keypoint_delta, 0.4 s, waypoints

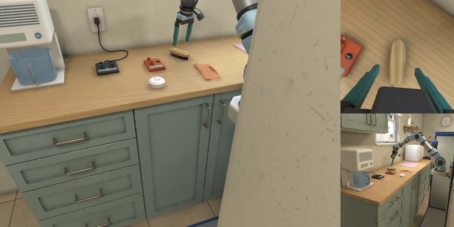R 50 389 1189, -14 98 14, 71 0 70, 80. Camera 1375, -1 57 82, 100 1 0

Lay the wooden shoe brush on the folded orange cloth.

R495560503500500496497500500
